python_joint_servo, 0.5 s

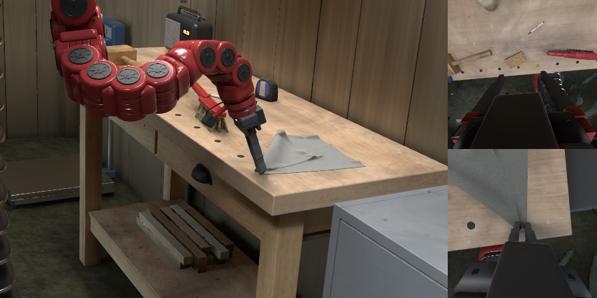R joints 18 3 31 33 61 -32 31, 514 -308 21, 36 -8 -93, -21 -98 0, 11. L joints 71 37 -30 5 21 -40 -3, 609 379 302, 0 0 -100, 0 -100 0, 80. Torso joints 774. Camera -335 -1637 595, 47 82 -32, 88 -47 7
right.servo_j([0.307, 0.049, 0.539, 0.575, 1.072, -0.562, 0.544])
right.gripper.move(0.011)
left.servo_j([1.239, 0.644, -0.517, 0.089, 0.359, -0.696, -0.050])
left.gripper.move(0.080)
torso.move(0.774)

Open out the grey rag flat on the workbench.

right.servo_j([0.285, 0.119, 0.500, 0.573, 1.148, -0.656, 0.852])
right.gripper.move(0.026)
left.servo_j([1.240, 0.645, -0.518, 0.087, 0.361, -0.694, -0.051])
torso.move(0.775)
